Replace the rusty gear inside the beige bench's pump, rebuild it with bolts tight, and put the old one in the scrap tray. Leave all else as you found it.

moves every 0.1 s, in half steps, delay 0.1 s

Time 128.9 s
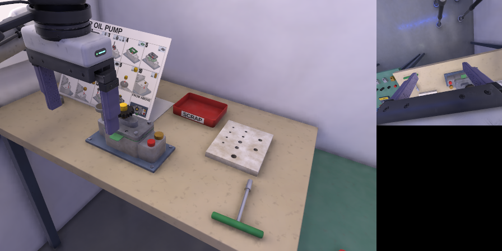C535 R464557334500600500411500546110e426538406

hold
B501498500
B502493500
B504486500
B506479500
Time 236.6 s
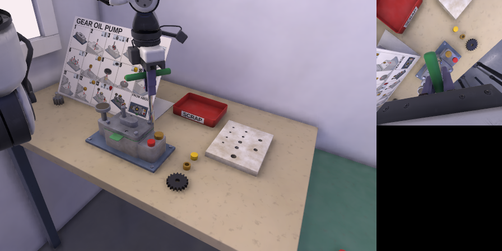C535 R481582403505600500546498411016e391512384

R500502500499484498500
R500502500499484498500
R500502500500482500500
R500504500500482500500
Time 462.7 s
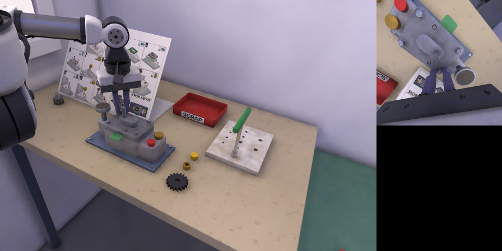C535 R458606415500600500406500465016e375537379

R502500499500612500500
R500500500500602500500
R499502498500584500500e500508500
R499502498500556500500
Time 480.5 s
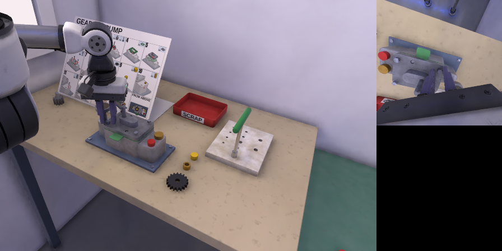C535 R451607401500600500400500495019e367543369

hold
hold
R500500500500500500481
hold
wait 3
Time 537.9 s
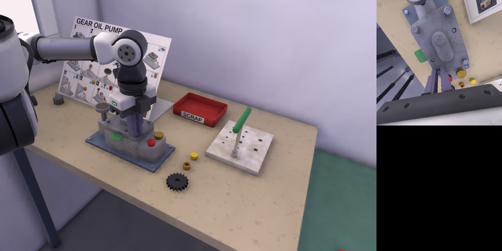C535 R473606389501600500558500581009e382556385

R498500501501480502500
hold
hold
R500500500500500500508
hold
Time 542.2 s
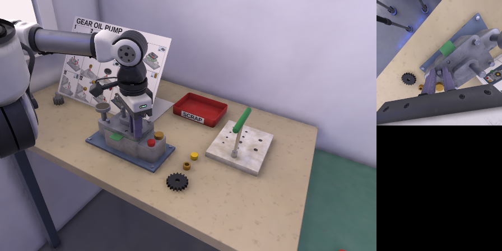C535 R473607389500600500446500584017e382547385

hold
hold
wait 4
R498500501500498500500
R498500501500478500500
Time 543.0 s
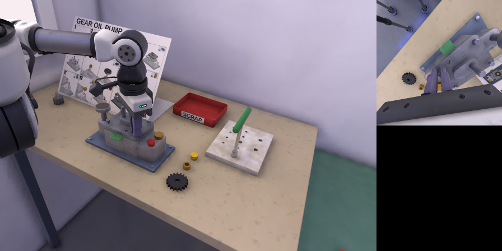C535 R473606389500600500446500584009e382547385

R498500501500452500500
R500500500501422502500
R500500500501402502500
R500498500500390500500
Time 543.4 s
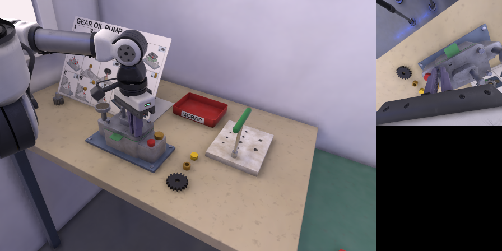C535 R473606389500600500423500564009e382547385

R498498501500388500500e497504499
R498498501500388500500
R498498501500388500500
R498498501500386500500
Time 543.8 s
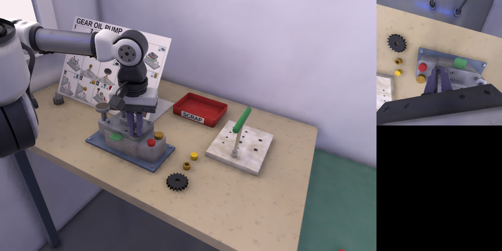C535 R473606389500600500400500492009e382547386

R498498501500386500500
R498498501500388500500e500502500
R498498501500388500500
R498498501500386500500
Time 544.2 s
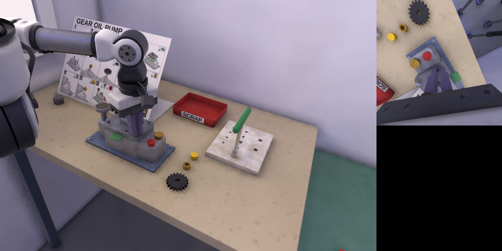C535 R473606389500600500436500423009e382547386

R498498501500386500500
R498498501500388500500
R498498501500388500500e500502500
R498498501500388500500
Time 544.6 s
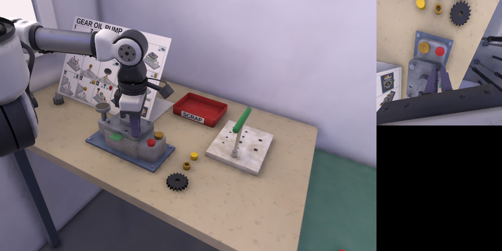C535 R473606389500600500510500400009e382546386

R497498502500386500500
R497500502501386502500
R498500501501388502500
R497500499500388500500
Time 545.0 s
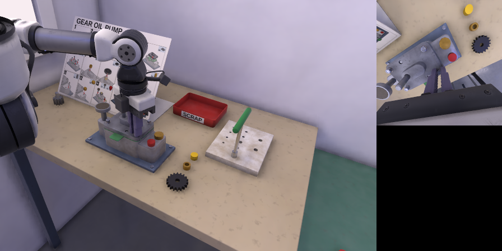C535 R473606389500600500578499437009e382546385

R497500499500388500500e499504498
R497500499498386501500
R497500499498386501500
R497500499501388502500
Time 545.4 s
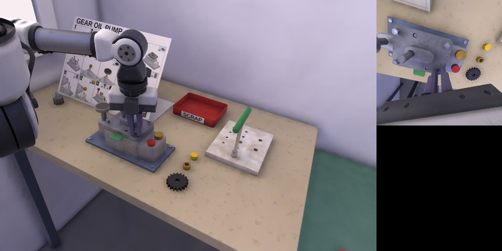C535 R473606389501600500599499511009e382547385

R497500499501390502500
R498500501498402501500e500502500
R498500501498420501500
R498500501500450500500
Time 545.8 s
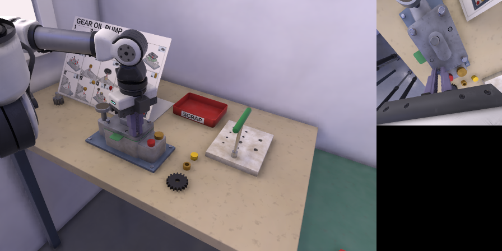C535 R473606389501600500564500577009e382546385

R500500500501478502500
hold
hold
R498500501500502500507
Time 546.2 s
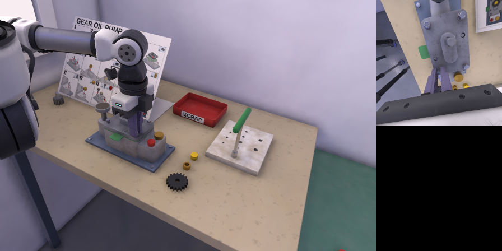C535 R473606389500600500545500589009e382546386

hold
R498500501500500500500
hold
hold
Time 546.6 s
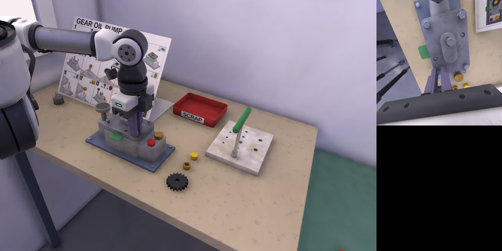C535 R473606389500600500546500589009e382546385

hold
hold
R502502499
R500502500500502500500
R500502500500522500500
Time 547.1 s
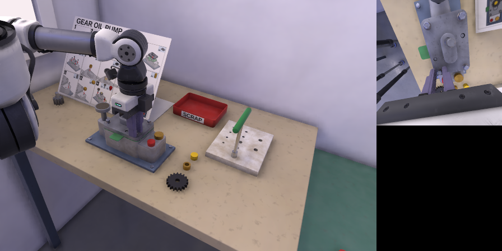C535 R473606389500600500546500589016e382546385

R499500498500548500500
R499500498500578500500
R500502500500598500500
R500502500500608500500e501508502
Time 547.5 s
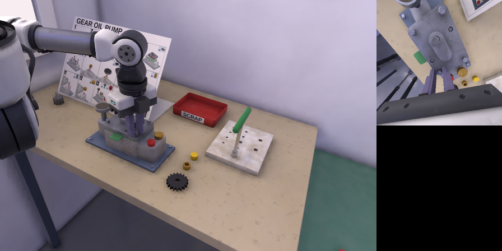C535 R472606389500600500577500564016e382546385

R500500500500612500500
R500498500500614500500
R501500502500612500500
R503500501500612500500e504504502
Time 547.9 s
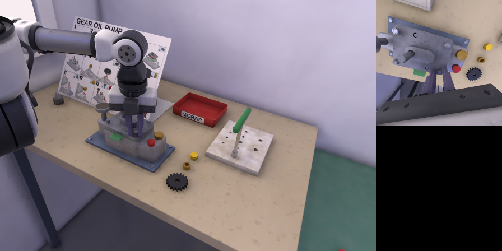C535 R472606389500600500600500491016e382546386

R502500499500612500500
R500500500500614500500
R498498501500612500500
R498500501500612500500
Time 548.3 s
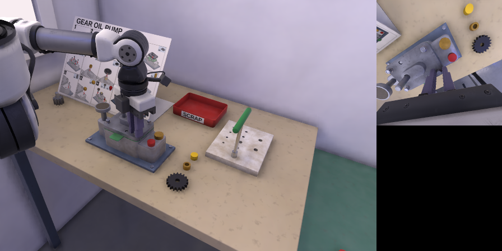C535 R473606389500600500564500423016e383546386

R500500500500612500500
R500500500500614500500e497506499
R500500500500614500500
R500500500500612500500
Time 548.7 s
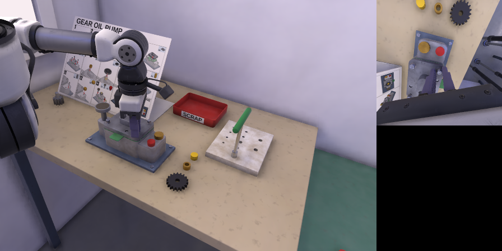C535 R473606389500600500500500400016e382546386

R498500501500612500500
R500500500500612500500e497502499
R500498500500612500500
R500500500500612500500
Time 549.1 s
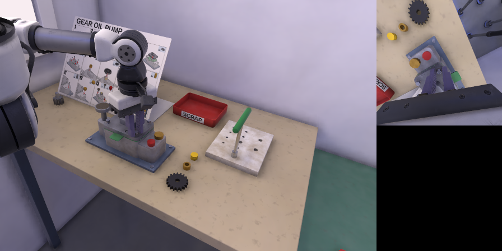C535 R473606390500600500422500437016e382546385

R500500500500614500500e500506500
R500500500500614500500
R500500500500612500500
R500502500500612500500
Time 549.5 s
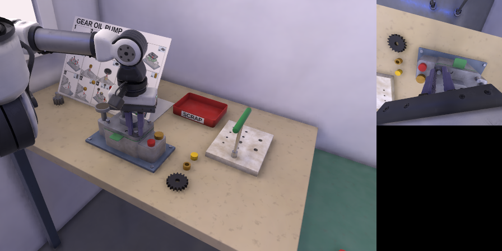C535 R473606390500600500401500512016e382547385

R500502500500612500500
R500500500500598500500e501504502
R500500500501580502500
R500500500500550500500
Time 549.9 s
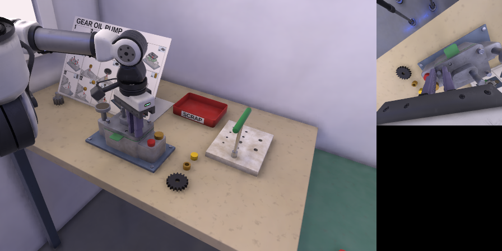C535 R473606389500600500434500575016e382546385

hold
hold
hold
R500500500500500500492
hold
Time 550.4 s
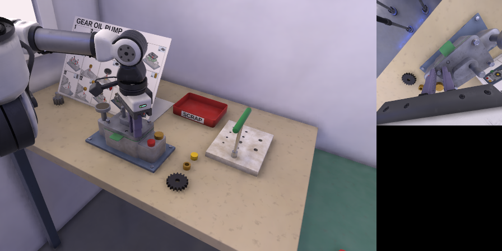C535 R473606389500600500446500584016e382547385

hold
hold
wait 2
R498502501501500502497
R498500501
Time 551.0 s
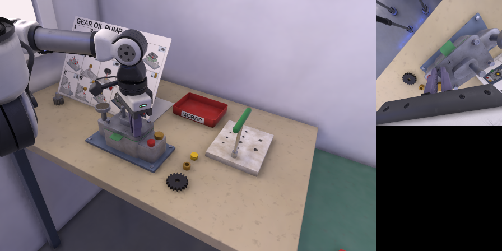C535 R473606389500600500446501584009e382547385

R500498500500490500500
R500498500500464500500
R500498500500436500500
R500498500500412500500
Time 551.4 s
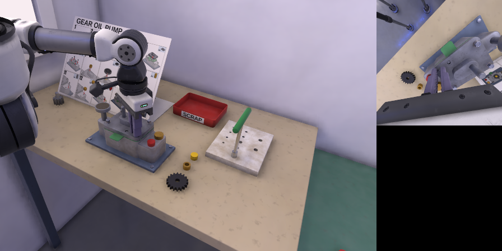C535 R473606389500600500438500578009e382546385

R500498500500396500500e500502500
R500498500500388500500
R500498500500388500500
R500498500500388500500
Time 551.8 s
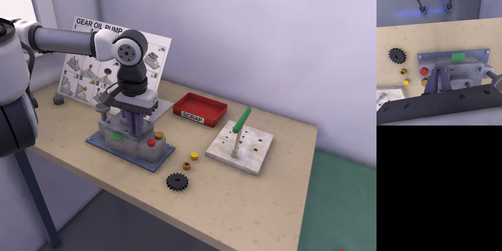C535 R473606389500600500402500521009e382546385

R500496500500388500500
R500496500500386500500e503500501
R500496500500386500500
R500496500500388500500
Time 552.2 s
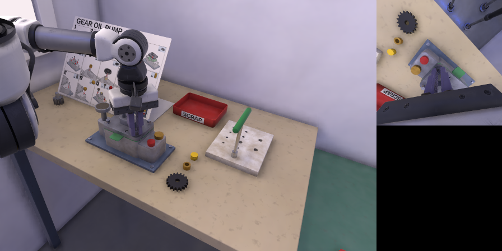C535 R473606389500600500416500445009e382546386

R498496501500388500500e500498500
R498498501500388500500
R498498501500386500500
R498498501500386500500
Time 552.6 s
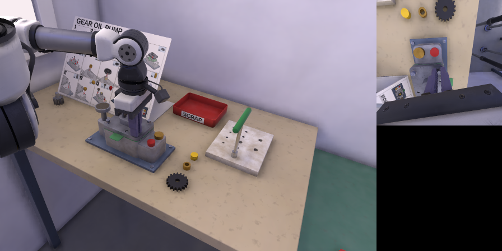C535 R473606389500600500470500404009e382546386

R498498501500388500500
R500498500500388500500
R498498501500388500500e501504502
R498498501500388500500
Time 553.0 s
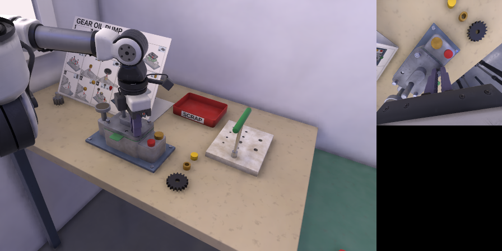C535 R473606389500600500556500417009e382545386

R498498501500386500500
R498500501500386500500
R500500500500388500500
R500500500500388500500
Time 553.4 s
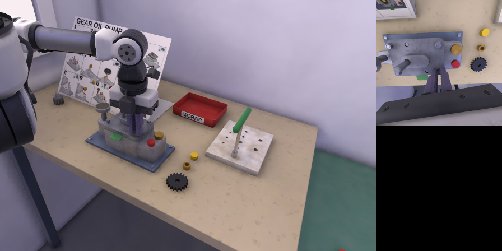C535 R473606389501600500598499482009e382545386

R500498500498388501500
R500498500498386501500
R501498502500394500500
R499498503500410500500
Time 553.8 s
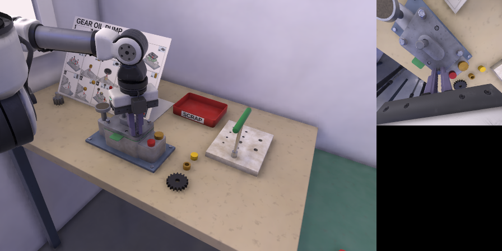C535 R473606389500600499582500557009e382545386

R498498501500434500500
R498498501501466502500
hold
hold
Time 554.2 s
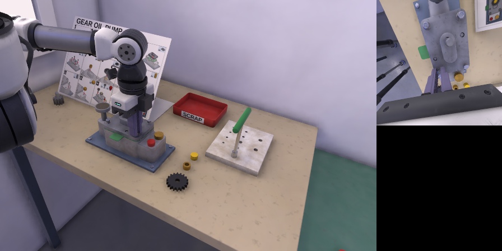C535 R473606389500600500546500589009e382544385

R499498503500500500508
hold
hold
hold
hold
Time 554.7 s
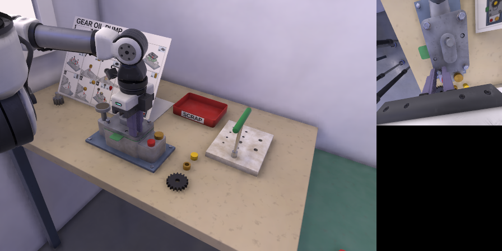C535 R473606390500600500546500589017e382544386

R501500497
R501502497500502500500
R502502499500522500500
R500502500500548500500
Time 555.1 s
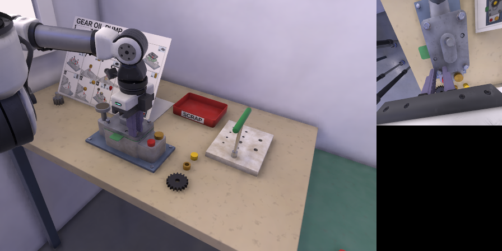C535 R473606389500600500547500588017e382544386

R500500500500576500500
R499500498500598500500
R500500500500610500500
R500502500500612500500e500504500
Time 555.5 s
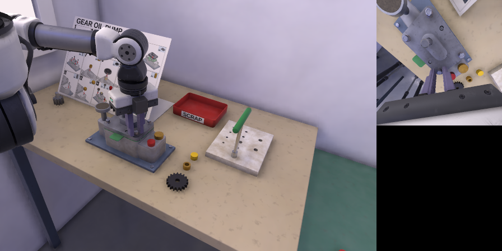C535 R473606389500600500587500549017e382543386

R500502500500612500500
R500500500500612500500
R500498500500614500500
R500500500500614500500
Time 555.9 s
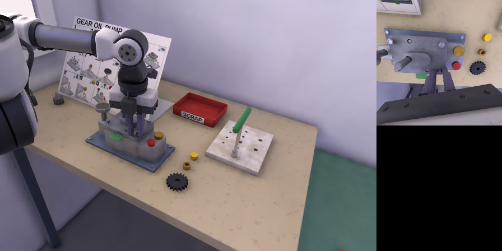C535 R473606389500600500596500472017e383543386

R500502500500612500500
R500500500500612500500
R500500500500612500500e497504499
R500500500500612500500
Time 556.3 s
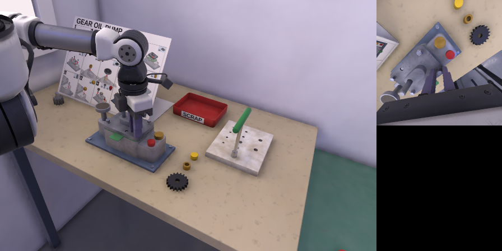C535 R473606389500600500547500412017e383542386

R500500500498612501500
R499500498498614501500e500502500
R500498500500614500500
R499500498499612498500
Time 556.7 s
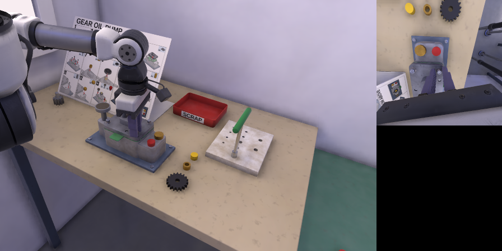C535 R473606389500600500470500405017e383543386

R500500500500612500500
R500502500500612500500
R500500500500614500500e500506500
R498500501500612500500
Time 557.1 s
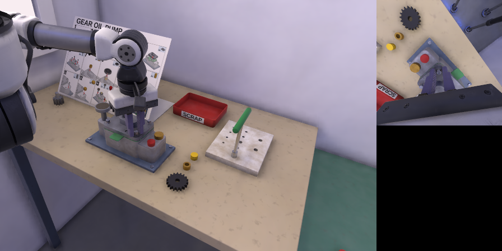C535 R473606389500600500411500454017e382542386

R500500500500612500500
R498502501500612500500
R500500500500614500500e499500498
R500500500500612500500
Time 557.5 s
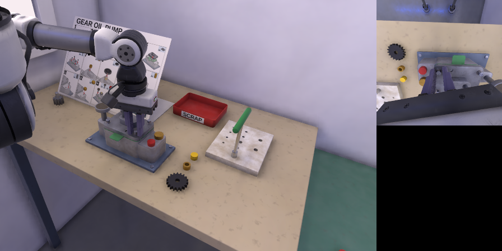C535 R472606389500600500405500531017e382542385

R500500500500598500500
R501498502501580502500
R500500500500550500500
hold
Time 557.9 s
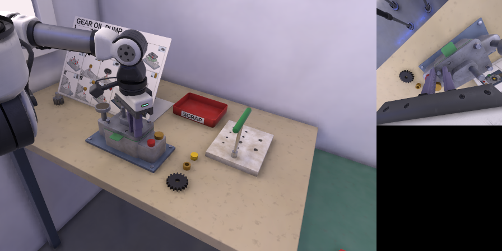C535 R473606389500600500443500582017e382542385

hold
hold
R500500500501500502491
hold
R500500500500500500500
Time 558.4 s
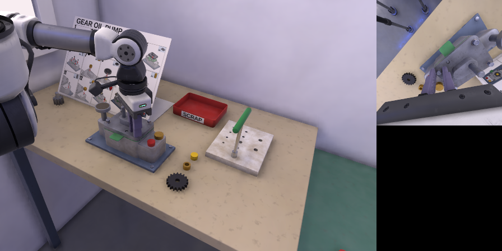C535 R472606389500600500446500584017e382542385

hold
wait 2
R498502501
R500500500
R500498500500490500500
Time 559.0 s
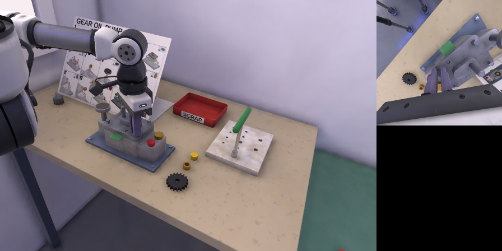C535 R473606389500600500446500584009e382542385

R500498500500466500500
R500498500500436500500
R500498500500410500500e503502501
R500498500500396500500
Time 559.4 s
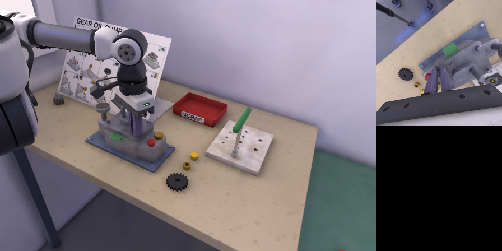C535 R473606389500600500428500570009e382542385

R500498500500390500500
R500498500500388500500e503500501
R498498501500386500500
R498498501500386500500
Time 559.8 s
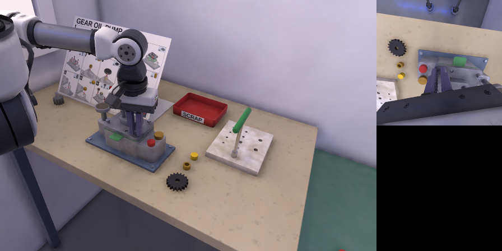C535 R473606389500600500400500502009e382542385

R498498501500388500500e500500500
R498498501500388500500
R498498501500388500500
R498498501500386500500
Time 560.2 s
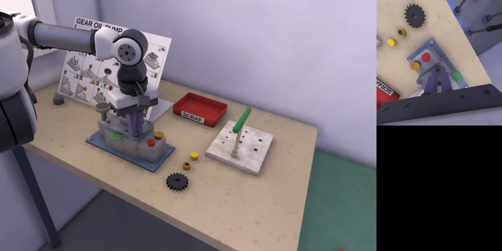C535 R473606389500600500428500430009e382542386

R498498501498386501500
R498498501498388501500e503504501
R498500501501388502500
R498500501501388502500
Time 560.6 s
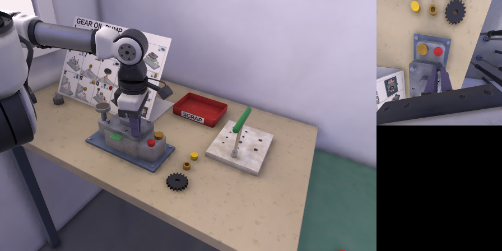C535 R473606389500600499500499400009e383542386

R498500501500386500500e500500500
R498500501500386500500
R497500499500388500500
R497500499500388500500
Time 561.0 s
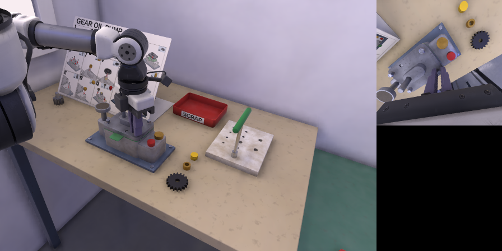C535 R473606389500600500564499423009e382542386

R497500499500388500500
R497500499499386503500
R497500499498386501500
R497500499500388500500
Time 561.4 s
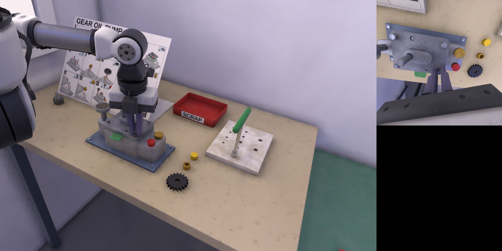C535 R473606389500600500600500502009e382542386

R498500501500388500500
R500500500499394503500e499504503
R500500500498410501500
R500500500500434500500
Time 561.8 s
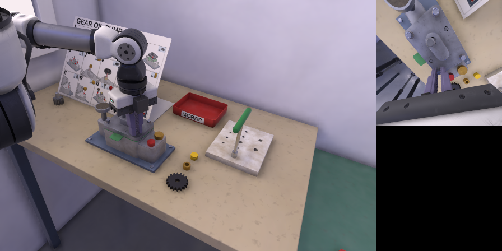C535 R473606389500600500570500571009e382542385

R500500500500466500500
hold
R500500500
hold
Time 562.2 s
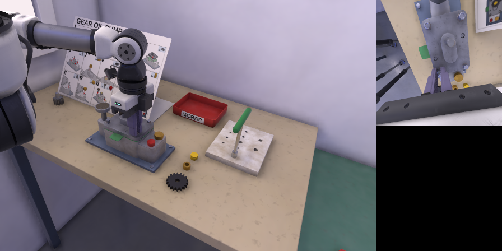C535 R473606389500600500546500589009e382542385

hold
R500496500
hold
hold
R500498500
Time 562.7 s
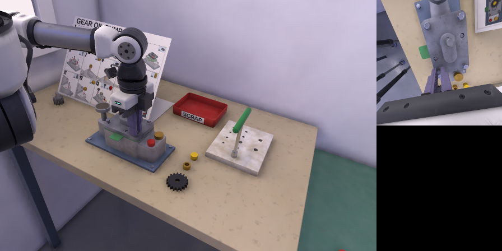C535 R473605389500600500546500589009e382542385

hold
hold
hold
R500504500
R500506500500500500510
